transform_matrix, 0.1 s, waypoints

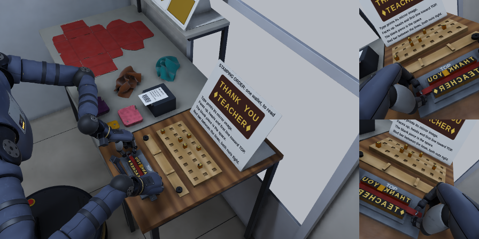R 481 -316 30, -1 24 -97, 99 13 2, 2, tips 15 34 124, 16 56 125, 7 45 63, -10 42 56, -22 42 51. L 455 -148 30, 6 -24 -97, -99 -13 -3, 1, tips 16 -36 124, 16 -59 125, 7 -45 63, -10 -43 56, -22 -42 51. Camera 346 -934 1061, 26 63 -73, 92 -38 0
right matrix: -0.130 0.991 -0.009 0.481 0.962 0.128 0.241 -0.316 0.240 0.023 -0.970 0.030; gripper: 0.002; thumb: 0.015 0.034 0.124; index: 0.016 0.056 0.125; middle: 0.007 0.045 0.063; ring: -0.010 0.042 0.056; little: -0.022 0.042 0.051
left matrix: 0.123 -0.991 0.060 0.455 -0.962 -0.134 -0.239 -0.148 0.245 -0.028 -0.969 0.030; gripper: 0.001; thumb: 0.016 -0.036 0.124; index: 0.016 -0.059 0.125; middle: 0.007 -0.045 0.063; ring: -0.010 -0.043 0.056; little: -0.022 -0.042 0.051

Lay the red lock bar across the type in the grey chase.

right matrix: -0.130 0.992 -0.008 0.482 0.962 0.128 0.241 -0.317 0.240 0.023 -0.970 0.030; gripper: 0.000; thumb: 0.016 0.033 0.124; index: 0.016 0.057 0.125; middle: 0.007 0.044 0.064; ring: -0.010 0.041 0.058; little: -0.021 0.041 0.051
left matrix: 0.122 -0.991 0.064 0.456 -0.962 -0.133 -0.238 -0.148 0.244 -0.032 -0.969 0.030; gripper: 0.000; thumb: 0.016 -0.035 0.124; middle: 0.006 -0.045 0.064; little: -0.021 -0.041 0.051
